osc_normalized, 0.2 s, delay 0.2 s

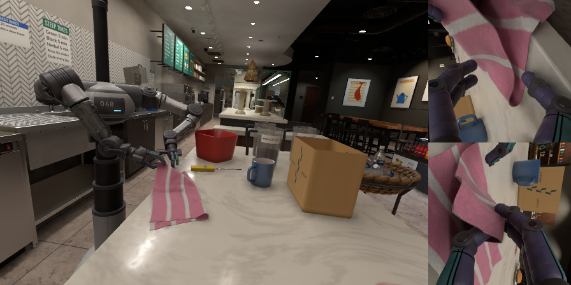R 400 103 942, 39 85 -34, 15 31 94, 0, tips 0 -2 97, 8 1 98, -8 1 98. L 363 169 903, 84 -29 -46, -43 15 -89, 39, tips 0 26 96, 8 -25 97, -8 -25 96. Camera 1007 -164 1176, -76 61 -22, 61 79 8

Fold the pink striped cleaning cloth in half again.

[0.000, 0.000, 0.000, 0.000, 0.000, 0.000, 1.00, 0.000, 0.000, 0.000, 0.000, 0.000, 0.000, 0.000, 0.000, 0.000, 0.030, -0.057, -0.002, 0.000, 0.000, 0.000, 0.06, 0.000, 0.000, 0.000, 0.000, 0.000, 0.000, 0.000, 0.000, 0.000]
